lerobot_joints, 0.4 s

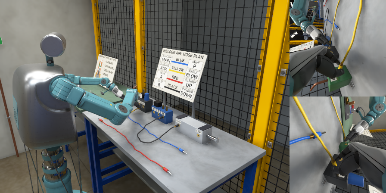R joints 60 20 -59 81 54 -45 -57, 629 -26 900, 66 0 -75, 0 100 0, 9, tips 14 30 124, 15 63 126, 6 45 64. L joints 63 41 -65 86 77 -36 -72, 627 160 898, 68 0 -74, 0 100 0, 9, tips 14 -31 124, 15 -64 125, 7 -45 63. Torso joints 300. Base. Camera -212 -1329 1534, 53 78 -34, 82 -57 -2
{"right_j1.pos": 60.4, "right_j2.pos": 20.2, "right_j3.pos": -58.7, "right_j4.pos": 80.7, "right_j5.pos": 53.7, "right_j6.pos": -45.1, "right_j7.pos": -56.7, "right_grip.pos": 10, "right_thumb_x.pos": 14.3, "right_thumb_y.pos": 29.7, "right_thumb_z.pos": 124.1, "right_index_x.pos": 15.2, "right_index_y.pos": 63.2, "right_index_z.pos": 125.8, "right_middle_x.pos": 6.4, "right_middle_y.pos": 44.8, "right_middle_z.pos": 63.9, "left_j1.pos": 63.3, "left_j2.pos": 41.4, "left_j3.pos": -65.5, "left_j4.pos": 85.9, "left_j5.pos": 77.2, "left_j6.pos": -35.6, "left_j7.pos": -71.9, "left_grip.pos": 9, "left_thumb_x.pos": 14.3, "left_thumb_y.pos": -30.7, "left_thumb_z.pos": 124.4, "left_index_x.pos": 15.2, "left_index_y.pos": -64.5, "left_index_z.pos": 125.4, "left_middle_x.pos": 6.6, "left_middle_y.pos": -44.5, "left_middle_z.pos": 63.2, "t1.pos": 299.5, "forward.pos": 0.0, "left.pos": 0.0, "turn_left.pos": 0.0}

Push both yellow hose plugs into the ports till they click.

{"right_j1.pos": 61.0, "right_j2.pos": 20.0, "right_j3.pos": -58.6, "right_j4.pos": 80.2, "right_j5.pos": 55.4, "right_j6.pos": -46.6, "right_j7.pos": -56.7, "right_grip.pos": 13, "right_thumb_x.pos": 14.7, "right_thumb_y.pos": 27.4, "right_thumb_z.pos": 124.1, "right_index_x.pos": 14.9, "right_index_y.pos": 66.0, "right_index_z.pos": 125.9, "right_middle_x.pos": 6.4, "right_middle_y.pos": 43.8, "right_middle_z.pos": 71.7, "left_j1.pos": 64.0, "left_j2.pos": 41.0, "left_j3.pos": -65.5, "left_j4.pos": 85.3, "left_j5.pos": 78.6, "left_j6.pos": -37.5, "left_j7.pos": -71.8, "left_grip.pos": 13, "left_thumb_x.pos": 14.5, "left_thumb_y.pos": -27.9, "left_thumb_z.pos": 124.4, "left_index_x.pos": 14.6, "left_index_y.pos": -65.8, "left_index_z.pos": 125.4, "left_middle_x.pos": 6.7, "left_middle_y.pos": -43.8, "left_middle_z.pos": 72.8, "t1.pos": 299.5, "forward.pos": -0.1, "left.pos": 0.0, "turn_left.pos": 0.0}
